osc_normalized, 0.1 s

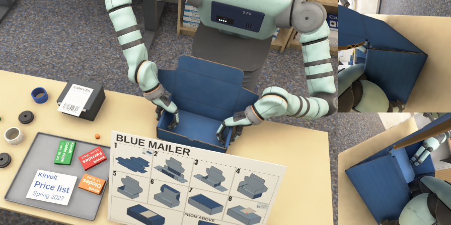R 585 -115 804, 36 -2 -93, -2 100 -3, 21, tips 13 23 104, 18 57 104, 3 56 104. L 574 100 796, 52 4 -86, -9 100 -2, 4, tips 10 -35 103, 18 -51 103, 3 -52 103. Base. Camera 1100 69 1717, -52 -17 -84, -34 94 2

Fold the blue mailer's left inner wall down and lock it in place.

[0.002, -0.010, 0.001, 0.008, -0.002, -0.001, 1.00, 0.003, 0.008, -0.009, 0.003, -0.010, -0.003, 0.000, -0.007, -0.003, 0.000, 0.000, 0.000, 0.000, 0.000, 0.000, 1.00, 0.000, 0.000, 0.000, 0.000, 0.000, 0.000, 0.000, 0.000, 0.000, 0.000, 0.000, 0.000]
